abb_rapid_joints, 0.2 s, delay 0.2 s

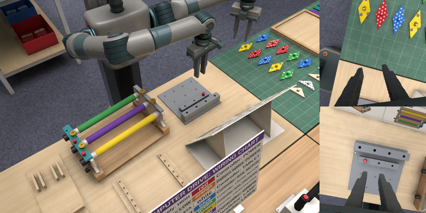R joints 116 -8 -92 81 -63 89 79, 491 188 1049, -1 -1 -100, 15 -99 1, 27. L joints 121 83 -89 117 109 -116 -21, 397 499 1059, 0 0 -100, 87 50 0, 45. Torso joints 603. Base. Camera 1224 -378 1902, -58 28 -76, 49 87 -6
T_ROB_R: MoveAbsJ [116.1,-7.7,-91.9,81.0,-63.4,89.2,79.4], vmax, fine, tool0;
T_ROB_R: g_MoveTo 27.5;
T_ROB_L: MoveAbsJ [121.3,82.7,-89.2,117.4,109.5,-116.1,-20.9], vmax, fine, tool0;
T_ROB_L: g_MoveTo 45.3;
Set_torso [602.5];
Set_base [0.0,0.0,0.0];

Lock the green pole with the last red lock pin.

T_ROB_R: MoveAbsJ [111.9,-12.0,-95.2,79.5,-67.2,84.7,80.7], vmax, fine, tool0;
Set_base [0.0,0.2,0.0];
